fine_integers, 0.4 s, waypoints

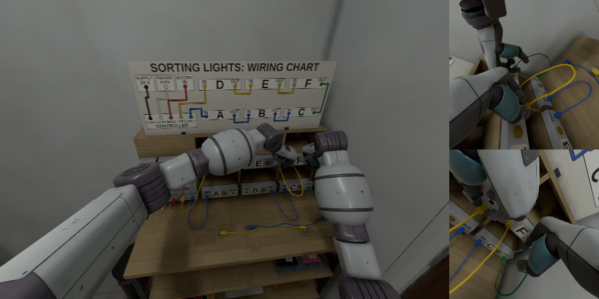R 805 -421 243, 11 -37 -92, 99 4 11, 15, tips 21 34 153, 23 83 155, 9 55 93. L 819 -270 237, 43 5 -90, -21 98 -5, 2, tips 20 -42 153, 24 -73 155, 9 -56 79. Base. Head 0 29. Camera 156 0 695, 88 0 -48, 0 -100 0
80549,-42107,24268,19450,19842,-2666,1459,2113,3363,15316,2284,8274,15493,871,5451,9288,81932,-27025,23747,-3018,26828,-38,241,1975,-4153,15339,2417,-7314,15502,886,-5555,7921,0,0,0,-12,5008

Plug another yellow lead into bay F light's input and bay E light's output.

80387,-42559,24033,20181,19186,-2839,1396,2137,3304,15314,2292,8266,15480,868,5458,9306,82302,-27146,23964,-2663,26856,-107,0,2074,-4834,15160,2504,-6694,15342,885,-5556,7936,13,-4,2,-12,5011
